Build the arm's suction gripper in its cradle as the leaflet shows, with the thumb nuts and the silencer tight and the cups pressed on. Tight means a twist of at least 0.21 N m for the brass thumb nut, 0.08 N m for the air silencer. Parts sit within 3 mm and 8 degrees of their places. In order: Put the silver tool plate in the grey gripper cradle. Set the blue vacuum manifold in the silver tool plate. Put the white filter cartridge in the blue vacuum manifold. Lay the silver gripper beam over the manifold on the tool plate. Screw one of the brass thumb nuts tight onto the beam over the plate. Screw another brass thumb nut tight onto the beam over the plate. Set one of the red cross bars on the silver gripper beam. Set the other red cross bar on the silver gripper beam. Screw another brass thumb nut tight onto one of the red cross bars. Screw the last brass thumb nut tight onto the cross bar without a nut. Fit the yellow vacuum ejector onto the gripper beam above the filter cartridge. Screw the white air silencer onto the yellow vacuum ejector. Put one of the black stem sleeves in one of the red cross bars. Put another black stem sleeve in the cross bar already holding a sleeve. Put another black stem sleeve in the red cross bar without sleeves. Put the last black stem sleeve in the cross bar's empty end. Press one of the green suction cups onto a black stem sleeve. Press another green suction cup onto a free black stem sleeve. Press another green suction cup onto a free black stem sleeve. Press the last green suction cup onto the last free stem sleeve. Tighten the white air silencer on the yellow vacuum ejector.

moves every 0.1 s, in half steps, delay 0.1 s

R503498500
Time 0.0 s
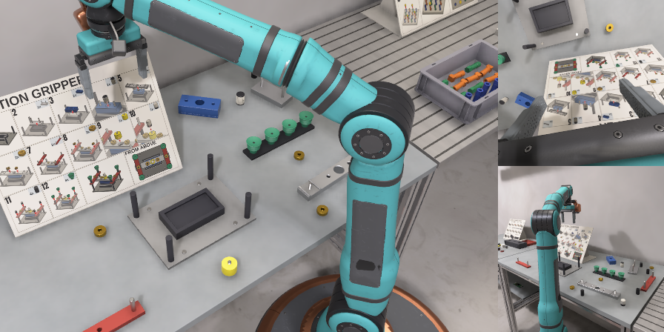C546 R443680482500600500420500440110

R503498500 E510501
E531504
E552506
E558507
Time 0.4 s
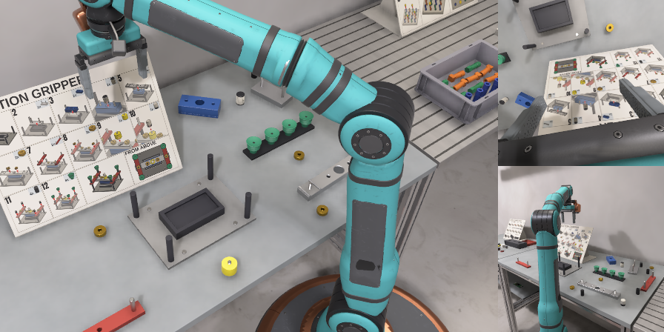C546 R443680482500600500420500440110

E543505
hold
hold
hold
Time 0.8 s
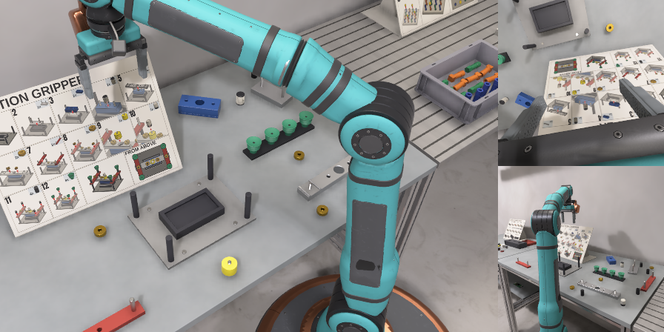C546 R443680482500600500420500440110

hold
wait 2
B499500500
B491500500
B477501500
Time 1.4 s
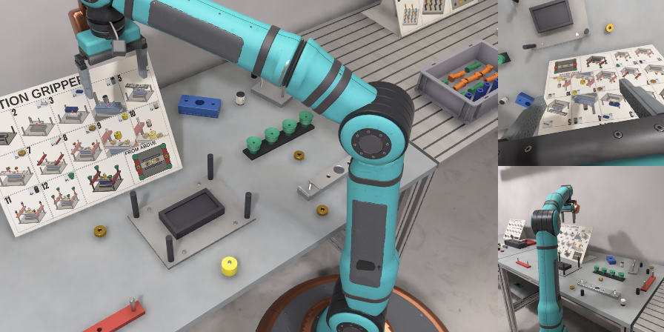C546 R443680482500600500420500440110

B462502500
B451502500
B444502499
B444502499
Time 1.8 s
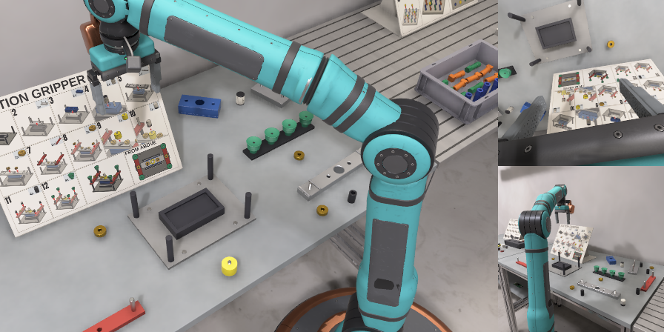C546 R453680468500600500420500440110

B450502500
B462501500
B476501500
hold
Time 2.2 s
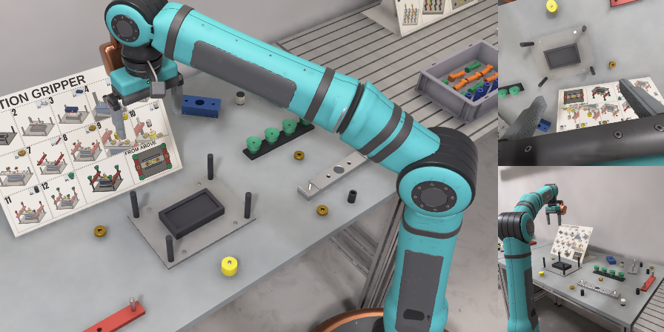C546 R464680452500600500420500440110

hold
hold
hold
hold
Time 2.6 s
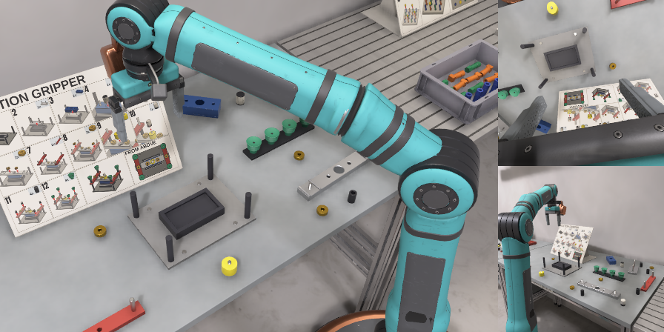C546 R464680452501600500420500440110

hold
hold
R508478509
R516466522500498500500
R532480554500496500500
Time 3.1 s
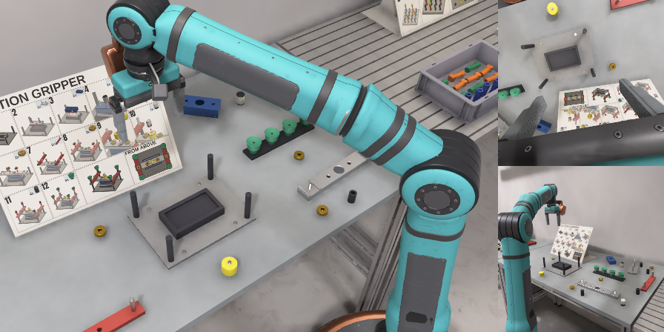C546 R464680452501600500420500440110

R549512584500494500500
R562538607500494500500
R568548615500494500500
R567550619502494501500
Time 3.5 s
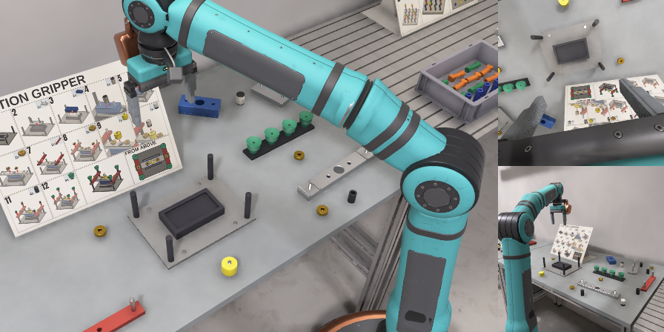C546 R470680463500600500421500438110

R569552619502494501500
R568552620502492501500
R568552619503492500500
R568552618501492498500
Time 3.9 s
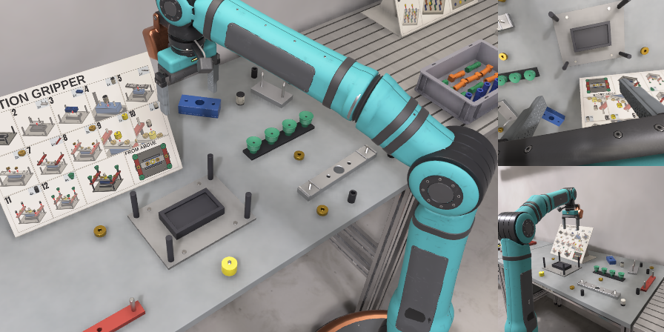C546 R482690486500600499424499435110

R568552617501494498500
R567552618501494499500
R565552618503492500500
R567552619503492500500
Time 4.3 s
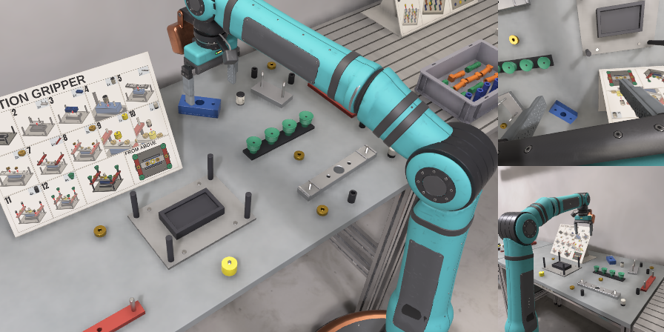C546 R492698503500600499426500432110

R567554618501492501500
R567554618501494501500
R566554618501494501500
R566554617501494499500
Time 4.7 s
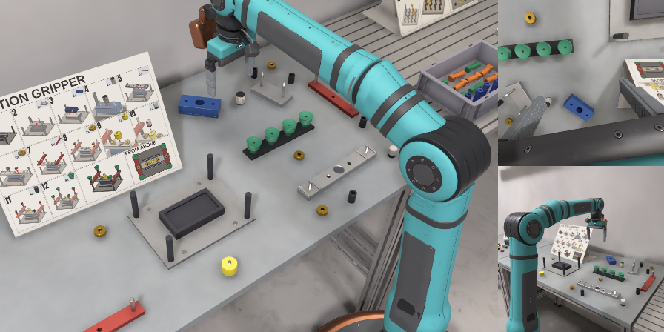C546 R502707522500600499429499429110

R565556618501492499500
R564556616501492499500
R565558615501492499462
R565558615503492500500
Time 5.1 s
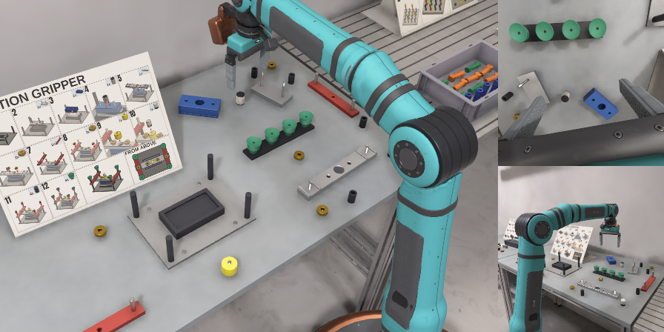C546 R513716542500600499432499426110

R563560615
R563560615503494500500
R561560611502494499500
R552552592502494499500
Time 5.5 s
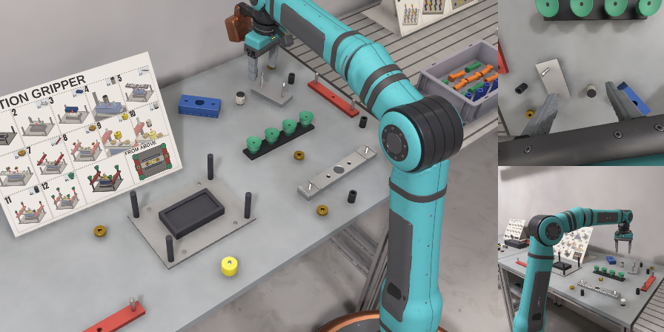C546 R523727561499600500435499424072

R539540569
R523522538
R511508517502498499500
hold
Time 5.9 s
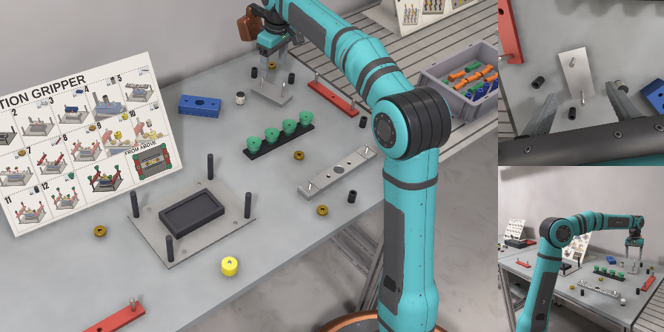C546 R531735575500600500437500422072

hold
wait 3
R499496496
hold
R499494496
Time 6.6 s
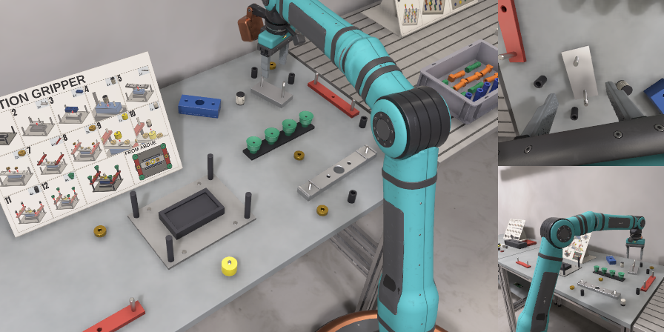C546 R531735575500600500438500422072

hold
hold
hold
R500516497
R500538497
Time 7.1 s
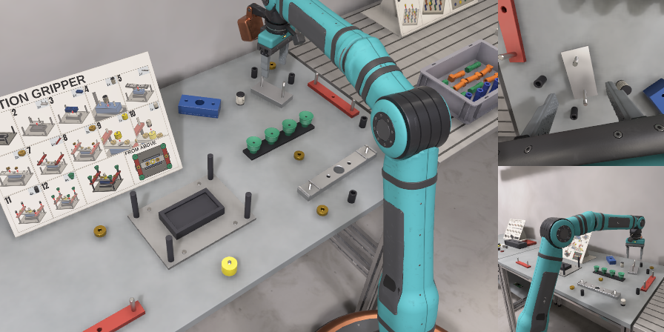C546 R531734575500600500438500422072

R500564497
R500578497500500503500
R500586497
R500584497
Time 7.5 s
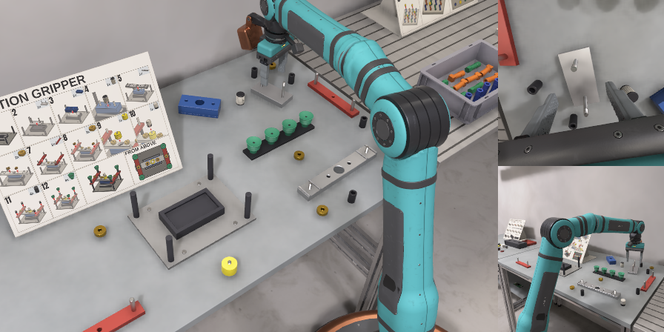C546 R531743575500600500438500422072

R500562497
R500536497
R500512497
hold
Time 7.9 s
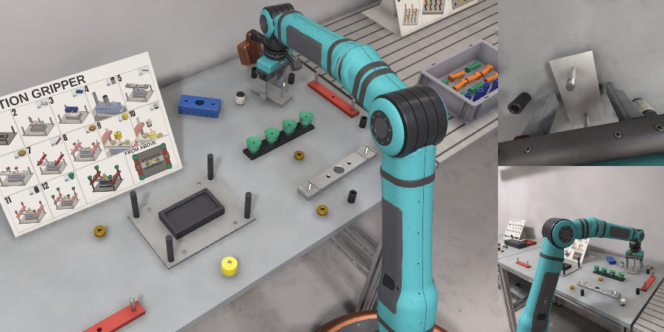C546 R531755575499600500438499422072

hold
R500498497502500499475
hold
hold
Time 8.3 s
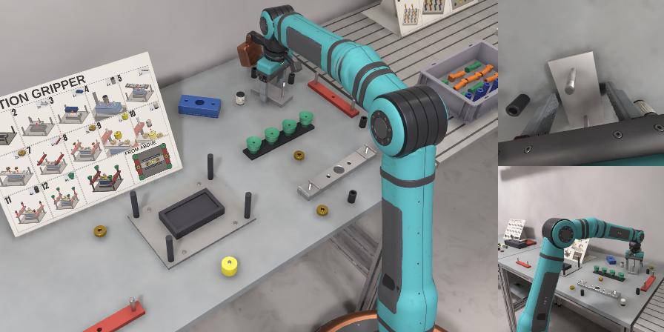C546 R531756575499600500438500422058

R500496497500500500500
hold
hold
R499472496
R496446488500496500500
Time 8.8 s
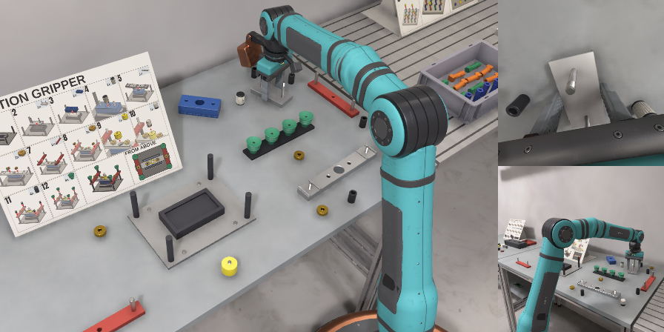C546 R531756575500600500438500422056

R483422460500488500500
R471414428500478500500
R457426400500468500500
R448444382500462500500
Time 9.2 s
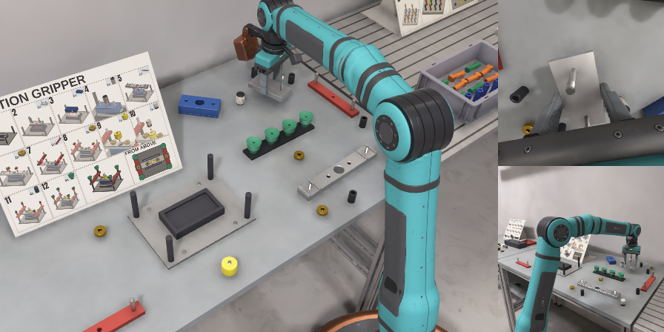C546 R527743566500600500446500416056

R445462374500460500500
R444468371500460500500
R445470369498458501500
R445470369498458501500
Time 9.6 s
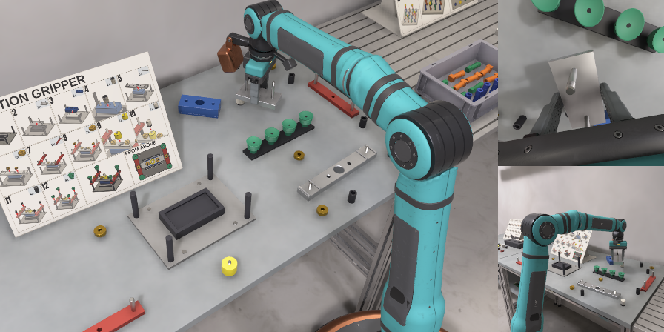C546 R519738548500600501464501407056

R444470369498458501500
R445470368498458501500
R443470369498458500500
R444472369498458500500
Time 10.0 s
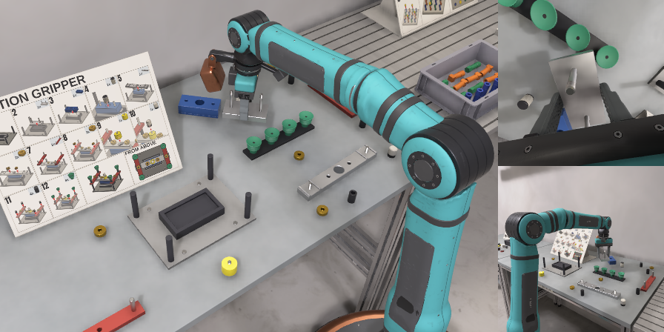C546 R510734527500600500488500401056

R444472371500460500500
R446474370500460500500
R446480368500458502500
R445486369498458502500
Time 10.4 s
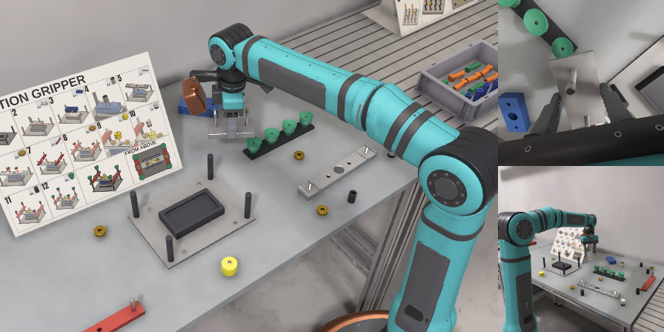C546 R500729503500600501515501401056

R445492368498458502500
R444498369498458500500
R446514373498458499500
R447534376498460499500
